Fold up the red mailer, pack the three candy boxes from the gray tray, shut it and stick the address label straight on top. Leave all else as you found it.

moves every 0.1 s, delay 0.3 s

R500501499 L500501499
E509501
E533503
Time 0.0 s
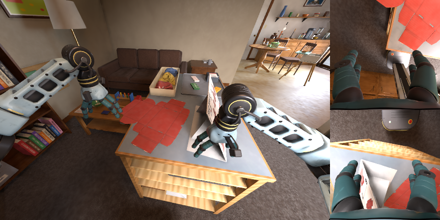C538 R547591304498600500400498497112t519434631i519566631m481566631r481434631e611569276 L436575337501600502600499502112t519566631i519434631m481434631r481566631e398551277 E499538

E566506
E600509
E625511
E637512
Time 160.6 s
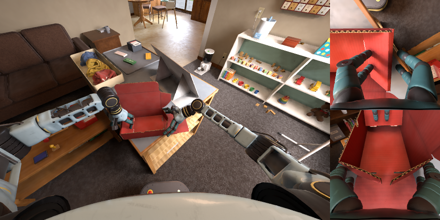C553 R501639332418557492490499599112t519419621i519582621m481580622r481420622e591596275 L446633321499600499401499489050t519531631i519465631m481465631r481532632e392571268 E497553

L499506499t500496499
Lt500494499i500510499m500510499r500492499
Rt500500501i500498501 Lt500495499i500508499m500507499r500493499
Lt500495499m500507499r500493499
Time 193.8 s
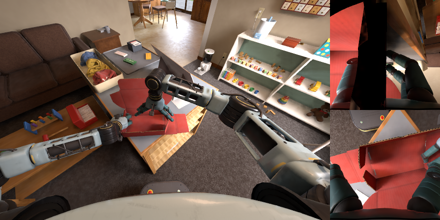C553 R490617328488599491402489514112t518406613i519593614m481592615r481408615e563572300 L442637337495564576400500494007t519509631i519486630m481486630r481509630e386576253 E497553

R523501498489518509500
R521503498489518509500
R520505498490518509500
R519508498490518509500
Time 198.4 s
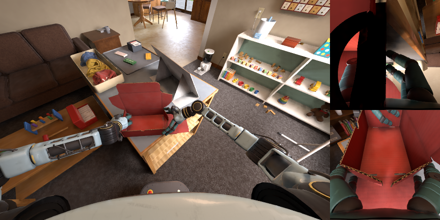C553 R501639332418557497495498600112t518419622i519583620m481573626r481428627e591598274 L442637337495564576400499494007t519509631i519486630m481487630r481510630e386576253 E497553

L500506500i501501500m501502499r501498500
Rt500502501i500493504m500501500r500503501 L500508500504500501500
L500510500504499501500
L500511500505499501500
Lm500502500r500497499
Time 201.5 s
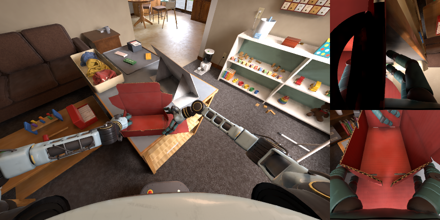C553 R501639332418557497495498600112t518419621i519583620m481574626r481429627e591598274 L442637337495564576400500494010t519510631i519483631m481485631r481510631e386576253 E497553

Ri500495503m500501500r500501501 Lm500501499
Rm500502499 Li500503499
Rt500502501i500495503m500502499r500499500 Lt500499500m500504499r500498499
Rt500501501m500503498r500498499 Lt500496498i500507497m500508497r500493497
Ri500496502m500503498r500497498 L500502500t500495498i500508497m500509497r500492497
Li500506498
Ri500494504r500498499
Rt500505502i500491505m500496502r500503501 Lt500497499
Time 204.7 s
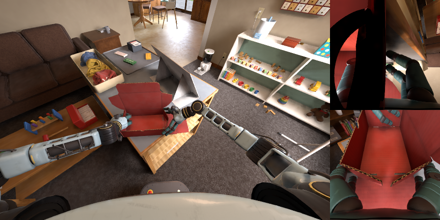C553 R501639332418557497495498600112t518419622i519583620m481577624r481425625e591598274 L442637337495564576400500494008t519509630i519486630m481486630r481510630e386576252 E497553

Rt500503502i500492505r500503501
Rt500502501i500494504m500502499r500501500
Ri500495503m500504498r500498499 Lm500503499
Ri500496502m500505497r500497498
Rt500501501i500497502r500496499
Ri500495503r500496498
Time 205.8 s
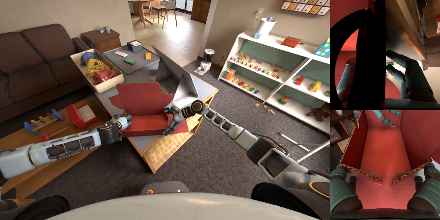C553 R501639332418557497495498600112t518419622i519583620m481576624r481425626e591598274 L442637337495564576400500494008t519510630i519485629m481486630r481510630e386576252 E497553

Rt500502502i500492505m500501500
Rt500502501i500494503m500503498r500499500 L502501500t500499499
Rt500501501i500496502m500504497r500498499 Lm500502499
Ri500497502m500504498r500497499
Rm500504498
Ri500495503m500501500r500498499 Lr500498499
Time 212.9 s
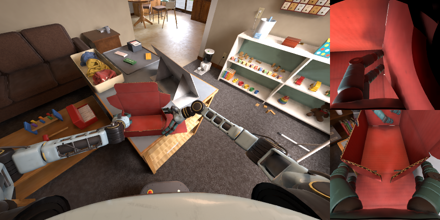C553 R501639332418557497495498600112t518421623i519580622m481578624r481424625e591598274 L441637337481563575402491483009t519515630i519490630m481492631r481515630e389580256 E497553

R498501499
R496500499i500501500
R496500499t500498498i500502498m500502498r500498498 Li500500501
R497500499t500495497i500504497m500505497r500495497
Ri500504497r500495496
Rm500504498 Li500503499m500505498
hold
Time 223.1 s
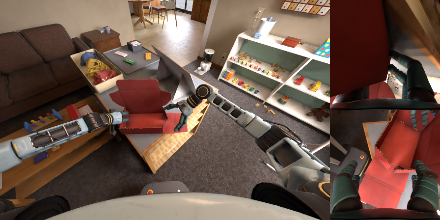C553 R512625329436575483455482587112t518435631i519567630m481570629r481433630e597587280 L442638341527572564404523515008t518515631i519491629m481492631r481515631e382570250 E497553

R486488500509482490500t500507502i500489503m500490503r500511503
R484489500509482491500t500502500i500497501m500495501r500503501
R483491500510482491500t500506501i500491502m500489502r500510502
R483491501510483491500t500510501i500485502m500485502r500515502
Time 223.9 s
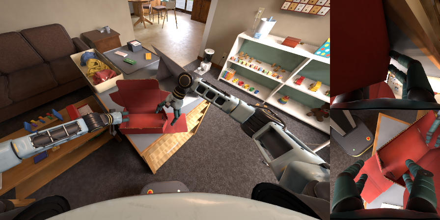C553 R503617329462590480420479556084t518449633i519549634m481549634r481452634e584580293 L442638341527572564404523515008t518515631i519491629m481492631r481515631e382570250 E497553

R478500501510483491500
R476502502510483491500
R474503502510482491500
R472504503510482491500
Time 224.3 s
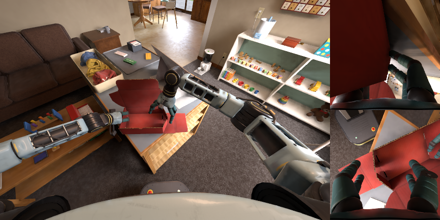C553 R497616330475595484408482536103t518440631i519559631m481559631r481441631e575576297 L442638341528572564404523515008t518515631i519491629m481492631r481515631e383570250 E497553

R472506504510482491500
R471508505510483491500
R472515506509485493500
R474523505508488494500
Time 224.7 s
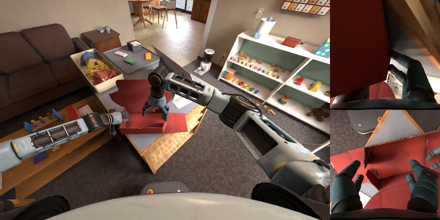C553 R489617331488599490402490515104t518440631i519560631m481560631r481440631e563572300 L442638341528572564404523515008t518515631i519491629m481492631r481514631e383570250 E497553

R481537503
R487548501503496499500
R494548500
R498540499e492511494
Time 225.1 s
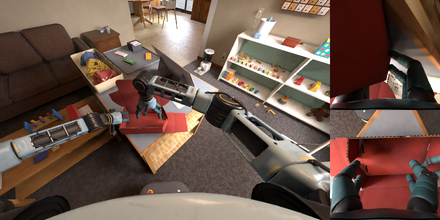C553 R480623333498600498400498497104t518440631i519560631m481560631r481440631e550569300 L442638341528572564404523515007t518515631i519491629m481492631r481514631e383570250 E497553

R500530499 Lt501498499r499496499
R501523499
R502518499
R501513499
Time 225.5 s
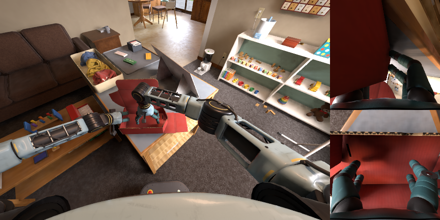C553 R477637334499600500400499495104t518440631i519560631m481560631r481440631e544574297 L442638341528572564404523515008t518515631i519491629m481492631r481514631e383570250 E497553

R501510499
R501509499
hold
hold
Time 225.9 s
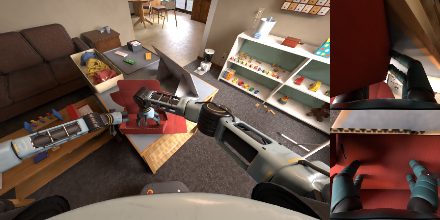C553 R477642334498600500400498495104t518440631i519560631m481560631r481440631e543576296 L442638341527572564404523515008t519515631i519491629m481491631r481514631e383570250 E497553

hold
L500500498502500501500
L500497497503498503500t500498499i500502499m500504498
Rt500501500m500501500 L500493495505495506500
Rr500500501 L500490494507493508500i500501499r500497499
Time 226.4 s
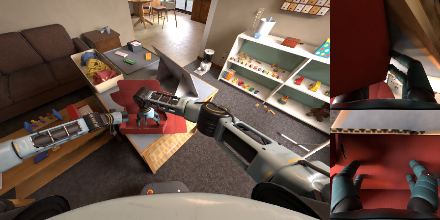C553 R477642334498600500400498495105t518439631i519560631m481560631r481440631e543576296 L442639342527572564404523515008t519515631i519491629m481491631r481514631e383570251 E497553

Rt500501501 L500487493508492509500t500499500
L500487493509492509500
L500488492510492508500i500501500r500497499
L500491491511492507500
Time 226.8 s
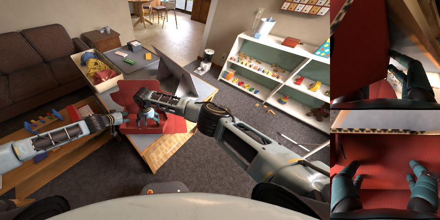C553 R477642334498600500400498495105t519439631i519560631m481560631r481440631e543576296 L442637341520570568402517512008t519515630i519491629m481490631r481514631e383571250 E497553

L501492490512492505500r500498499
Rt500502500 L501492490513492504500
L501492491512492503500
L500493493510492501500
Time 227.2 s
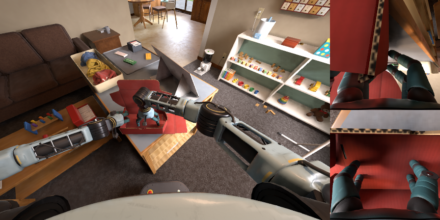C553 R477642334499600500400499495104t519440631i519560631m481560631r481440631e542576296 L441633338507564576400507504010t519514630i519488630m481489632r481512630e383573248 E497553

L500494496507493498500
L499495498504494496500
Ri500499501 L499496500
hold
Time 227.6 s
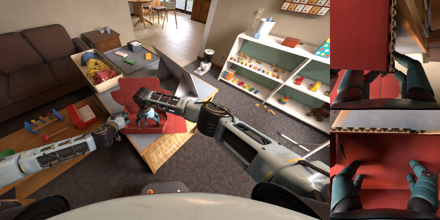C553 R477642334499600500400499495104t519440631i519560631m481560631r481440631e542576296 L441630336498554584400503496012t519514630i519486631m481494630r481511630e384576247 E497553

hold
hold
hold
Rr500499500 L500503500t500496498i500512495m500506497r500494497
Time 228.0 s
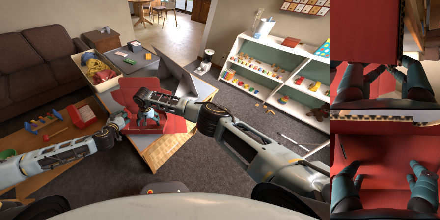C553 R477642334499600501400499495104t519440631i519560631m481560631r481440631e542576296 L441628336495551586401507491013t519514630i519485631m481495629r481511630e384577246 E497553

L500504500t500490495i500520490m500514492r500486493
Rr500499499 L500506501t500487494i500526487m500519489r500481490
Ri500499500 L500506500
L500505499t500489496m500518490r500481491
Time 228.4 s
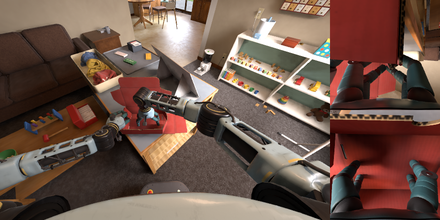C553 R477642334498600500400498495104t519440631i519560631m481560631r481440631e543576296 L441628336495550586401507491011t519513630i519486631m481496629r481509629e384577246 E497553

L500505499
Rt501501501 Lt500490496m500518489r500481490
hold
hold
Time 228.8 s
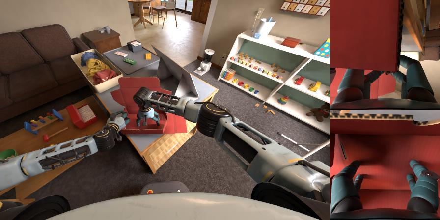C553 R477642334498600500400498495104t518440631i519560631m481560631r481440631e542576296 L441629336495550586401507491003t518510628i519490630m481498628r481508629e384578246 E497553

hold
Rr500500501
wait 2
Rt500501501 L501505500499502502500t501492497i499519491m500516491r500484492
Ri500498501 L501506500499503504500t501494498i499517492m500514493r500486493
Rm500501501 L501508500499503505500t501495498i499516493m500512493r500488494
L501510500i499515493m500511493r500489494
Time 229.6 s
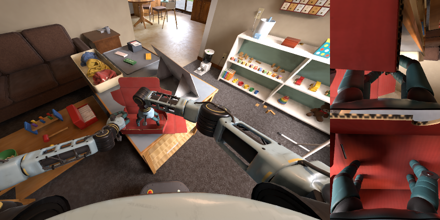C553 R477642334499600500400499495104t519440631i519560631m481560631r481440631e542576296 L441629336495550586401507491003t518510628i519490630m481498628r481508629e384578246 E497553

L501511499499501502500t500496499i499514494m500511494r500489495
Ri500498501m500500501r500501500 L500512499i499513494r500490495
Rt500504501i500492502m500493502r500506502 L500513500i499512494m500510495
Rt500508501i500487502m500487502r500513502 L500512500i499512495m500509495
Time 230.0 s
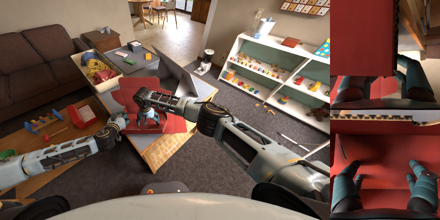C553 R477642334499600500400499495104t518440632i519560631m481560632r481440631e542576297 L441630336495550586400502493004t518510629i519490630m481497628r481509629e384578247 E497553

Rt500510502i500483503m500483503r500516503 L500512500i499511495r500490496
Rm500484502 L500513499i499511496
Rt500506501i500491502m500490501r500510502 Li499511496m500508496r500491496
Rt500502500i500497500m500496500r500505500 Li500512495
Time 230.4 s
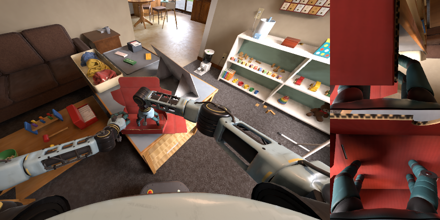C553 R477642334498600500400498495099t518442632i519557632m481558632r481442632e542576297 L441630336495550587400502494004t518511629i519490630m481498628r481509629e384578247 E497553

Rt500500499i500499500m500500499r500502500
Rt500498500i500501500m500502500r500500499
Ri500503500m500503500r500499500
Rt500497500m500504500r500498500
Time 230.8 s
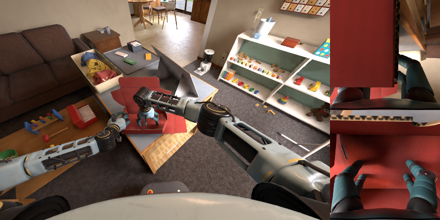C553 R477642335498600500400498495092t518445632i519553633m481552633r481446632e543576297 L441631336495549587400502494004t518511629i519490630m481498628r481509629e384579247 E497553

Ri500504499m500504499r500497500 Lt501497499i500509496m500506497r500493497
Rt500497499i500504499m500505499 L500511500t501498499i500507497m500504498r500495498
Rt500497499 L499510500t500499500i500506498m500503499r500496499
Rm500505499r500498499 L499509500i500505498m500502500r500497499
L499508499t500499500m500501500
Ri500502500 L500507499i500504499r500497499
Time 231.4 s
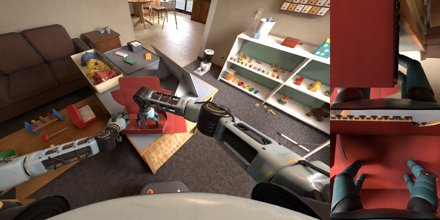C553 R477642334498600500400498495097t518443632i519556632m481554632r481443632e542576297 L441631336495549587400502494005t519512629i519490630m481498628r481510629e385579247 E497553

Rr500498500 L500507500
Lr500498499
Lt500500499m500501500
Lm500501500
Lm500500501
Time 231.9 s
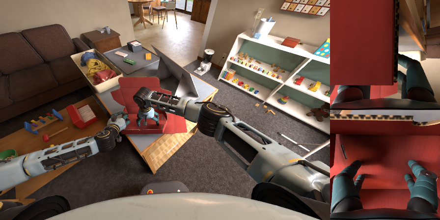C553 R477642334498600500400498495099t519442631i519557632m481555632r481442632e543576297 L441630336495550586400502493006t518512630i519489630m481498629r481511630e384578247 E497553

Li500504498
Rt500499500 L500507500t500499500
L500506500m500499500
hold
L500505500
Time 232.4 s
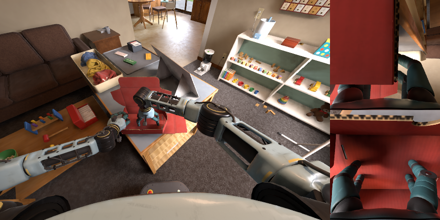C553 R477642334498600500400498495100t519441631i519558632m481557632r481442631e543576297 L441630336495550586400502494007t518513629i519489630m481498629r481511630e384578247 E497553

L500504500
R501510500
hold
hold
hold
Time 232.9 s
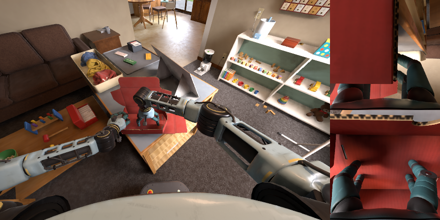C553 R477642334498600500400498495101t519441631i519558632m481557632r481441631e543576296 L441630336495550586400502493007t518512629i519489630m481497628r481511630e384578246 E497553

hold
L500503499
L500503500
L500503500
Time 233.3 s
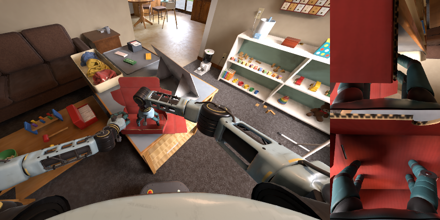C553 R477642334498600500400498495101t519441631i519558632m481558632r481441631e543576296 L441630336495550586400502494007t518512629i519489630m481497628r481511630e384578247 E497553

hold
hold
L500502500
L500502500m500501500
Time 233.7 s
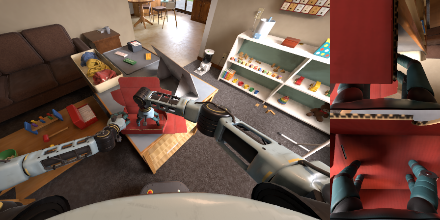C553 R477642334498600500400498495101t519441631i519558632m481558632r481441631e543576297 L441630336495550586400502494007t518512629i519489630m481497628r481511630e384578247 E497553

hold
L501501500i500505499
hold
hold
L500502500
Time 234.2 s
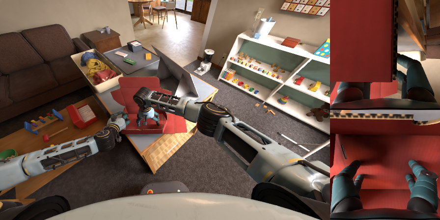C553 R477642334498600500400498495102t519441631i519558632m481558632r481441631e543576297 L441630336495551586400502494007t518512629i519489630m481497629r481511630e384578247 E497553

L500504501
L500505501
L500507501
hold
L500508500
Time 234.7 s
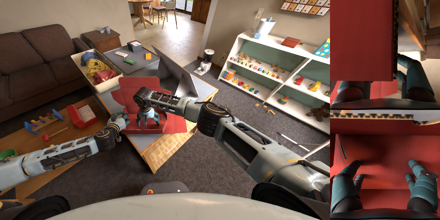C553 R477642334498600500400498495102t519441631i519558632m481558632r481441631e543576297 L441630336496551586400502494007t518512629i519489631m481497629r481511630e384578247 E497553

Lt500499500
hold
hold
Lt500497499i500507497m500503499r500494498
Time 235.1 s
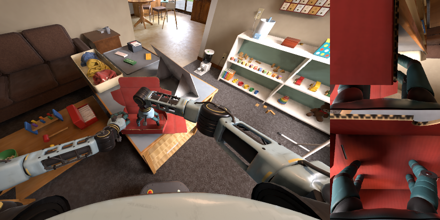C553 R477642334498600500400498495102t519441631i519559632m481558631r481441631e542576297 L441630336495550586400502494007t518512629i519489631m481498629r481511630e384578247 E497553

Li500508497r500493498
Lt500497499i500509496m500504498
Lt500497499
hold
Lm500504499
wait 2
Lr500493497
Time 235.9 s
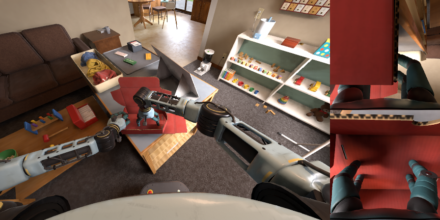C553 R477642334498600500400498495102t519441631i519559632m481558631r481441631e543576297 L441630336496550586400502494005t518512629i519490630m481498628r481510630e384578247 E497553

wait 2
L500505500i500508497m500503499r500494497
L500503500i500507497m500502499
L500502500m500502500r500495498
Lm500503499
Lt500498499m500502499
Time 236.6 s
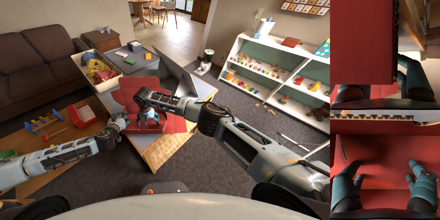C553 R477642334498600500400498495102t519441631i519559632m481558631r481441631e543576297 L441630336496550586400502494005t518512629i519490630m481498628r481510630e384578247 E497553

Lt500498500r500495498
Li500507498
hold
R501505499
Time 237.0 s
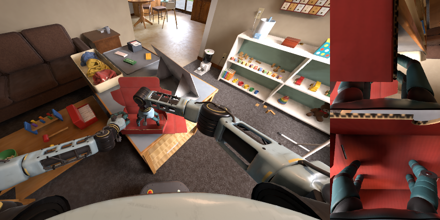C553 R477642334498600500400498495102t519440631i519559632m481558631r481440631e543576296 L441630336496551586400502494005t518512629i519490630m481498629r481510630e384578246 E497553

R501496498500501500500
R502483497500502500500
R503466495500502500500 Li500506497m500502500
R507453495500502500500t500499500i500501500m500502500r500499500
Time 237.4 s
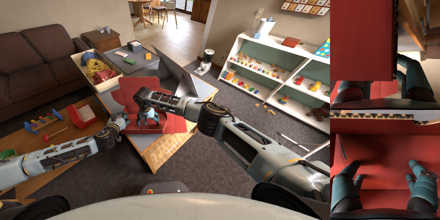C553 R477642334498600500400498495102t519440631i519559632m481558631r481440631e543576296 L441630336496551586400502494005t518512630i519490631m481498628r481510630e384578246 E497553

R511447494
R512454496
R509471497
hold
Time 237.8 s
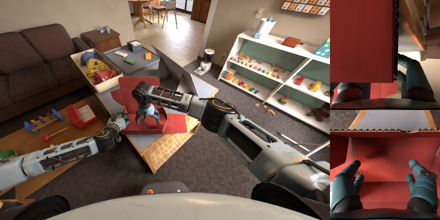C553 R478631332498600500400498497103t519440631i519559632m481560631r481441631e547573298 L441630335496551586400502494006t518512630i519490630m481498629r481510630e385578246 E497553

hold
hold
hold
R506496498498505502500t500488496i500513496m500512496r500487496e508496502
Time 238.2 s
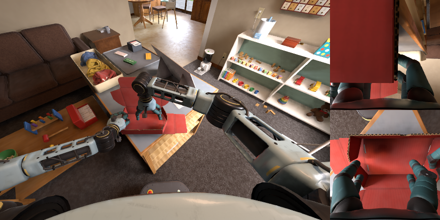C553 R481621332498600500400498498104t519440631i519560632m481561631r481440631e551570300 L441630335496551586400502494006t518512630i519490630m481498629r481510630e384578246 E497553

R512491497495509505500t500475488i500525488m500524488r500475488
R519489496493514507500t500470484i500532482m500532482r500468482
R524491495491516508500t500478486
R527494495491517509500i500513490
R528496494490518509500
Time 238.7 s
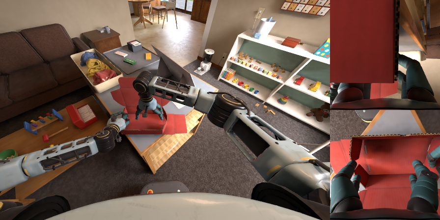C553 R482620331496600498400496502112t519428627i519571628m481571628r481429628e553569301 L441630335496551586400502494006t518512630i519490630m481498629r481510630e385578246 E497553

R529497495490518509500
R528498495490518509500
R525500496490518509500
R523501497490518509500
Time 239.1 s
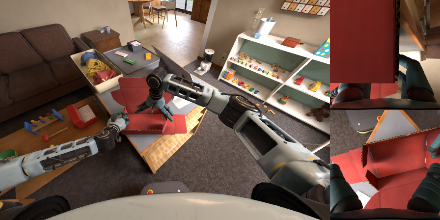C553 R490617330485598491403488521112t519406613i519593614m481594613r481407614e565573300 L441631335496550586400502494006t518512630i519490630m481498629r481510630e384578246 E497553

R520503498490517510500
R519505498490517510500
R519508497490517509500
R518510497490518509500
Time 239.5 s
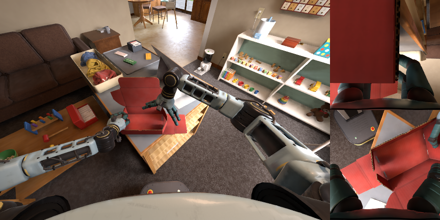C553 R498616328472595484412481543112t519406613i519594613m481595613r481406613e576577297 L441631335496550586400502494006t518512630i519490630m481498629r481510630e384578246 E497553

R518511498490518509500
R517512498490518509500
R516513498491518509500
R514514499491518510500
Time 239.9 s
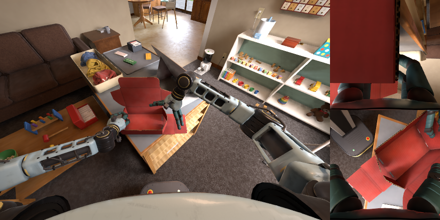C553 R503618328459589481424478562112t519406613i519594613m481595613r481406613e585581292 L441631335495550586400502494006t518512630i519490630m481498629r481510630e384578246 E497553

R512514499491518510500e520508482
R511515500490518510500
R509515501491518509500
R508515503491517509500 Lt500496498
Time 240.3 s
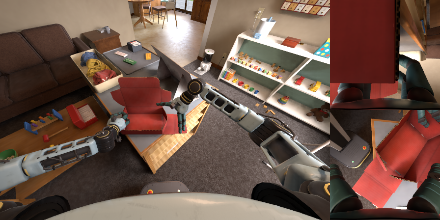C553 R508622327446582481441479578112t519406613i519594613m481595613r481406613e593585285 L441631335495551586400502494006t518512630i519490630m481498629r481510630e384578246 E497553

R505516504491517509500
R504516505491518510500
R503516506491518510500
R503515507491518510500
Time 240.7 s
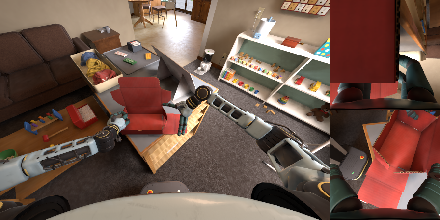C553 R511626328434574485461483591112t519406613i519594613m481595613r481406613e598588279 L441630335495551586400502494005t518512630i519490630m481498629r481510630e384578246 E497553

R501516508491518509500
R497517509491517509500
R484519508493513506500
R471520508496508504500
